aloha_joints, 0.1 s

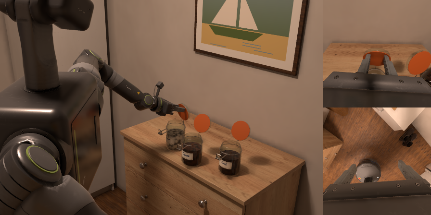R joints 48 11 67 13 -114 8, 641 -234 168, 0 0 -100, 0 -100 0, 110. L joints -43 83 83 -47 -24 149, 347 802 199, 73 58 -37, 62 -78 0, 34. Torso joints 936. Camera 360 -722 836, -6 92 -38, 100 6 0
[-0.746, 1.447, 1.442, -0.818, -0.415, 2.607, 0.31, 0.842, 0.196, 1.175, 0.235, -1.995, 0.139, 1.00, 0.936]

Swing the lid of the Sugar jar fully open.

[-0.614, 1.365, 1.358, -0.880, -0.359, 2.557, 0.31, 0.842, 0.196, 1.173, 0.235, -1.994, 0.139, 1.00, 0.936]
